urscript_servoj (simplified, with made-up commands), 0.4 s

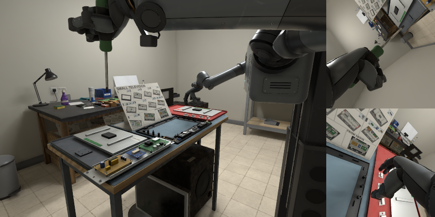R joints -30 89 0 126 33 -58 85, 455 -459 118, 0 -1 -100, 81 -58 0, 69, tips 17 4 124, 27 89 125, 6 90 125, -13 40 66. L joints 120 144 -121 116 -44 21 40, 514 492 453, 88 45 -12, -44 89 13, 0, tips 23 -35 94, 25 -44 66, 6 -38 66, -13 -38 60. Torso joints 728. Base. Camera 195 796 370, 34 -91 -22, -94 -35 -1
right: servoj([-0.5163, 1.5493, 0.0055, 2.2078, 0.5699, -1.0125, 1.4900])
right: rq_move(72)
right: set_thumb([0.017, 0.004, 0.124])
right: set_index([0.027, 0.089, 0.125])
right: set_middle([0.006, 0.090, 0.125])
right: set_ring([-0.013, 0.040, 0.066])
left: servoj([2.0882, 2.5074, -2.1034, 2.0215, -0.7605, 0.3675, 0.7013])
left: rq_move(255)
left: set_thumb([0.023, -0.035, 0.094])
left: set_index([0.025, -0.044, 0.066])
left: set_middle([0.006, -0.038, 0.066])
left: set_ring([-0.013, -0.038, 0.060])
set_torso([0.728])
set_base([0.000, 0.000, 0.0000])

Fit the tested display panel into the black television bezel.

right: servoj([-0.4022, 1.6051, -0.1141, 2.2632, 0.5887, -0.8814, 1.3349])
right: rq_move(71)
right: set_index([0.027, 0.090, 0.125])
right: set_middle([0.006, 0.089, 0.125])
left: servoj([2.0846, 2.5053, -2.0972, 2.0202, -0.7606, 0.3700, 0.7060])
left: set_thumb([0.023, -0.036, 0.094])
left: set_index([0.025, -0.045, 0.064])
left: set_middle([0.006, -0.037, 0.060])
set_base([0.000, 0.000, 0.0002])
